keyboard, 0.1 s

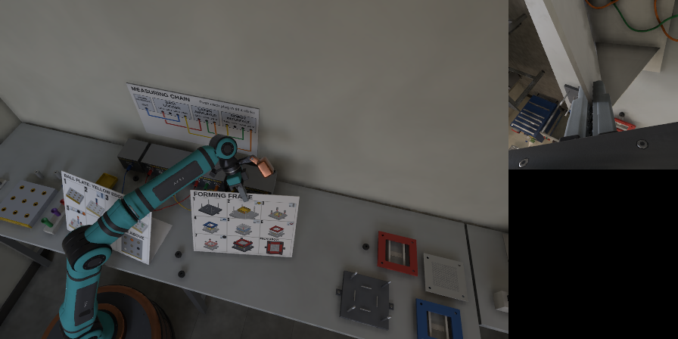R -19 1020 572, 36 81 -47, 5 49 87, 3. Base. Camera 1268, 1 82 57, 100 -1 0

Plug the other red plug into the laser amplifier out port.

> f1 s1 z40
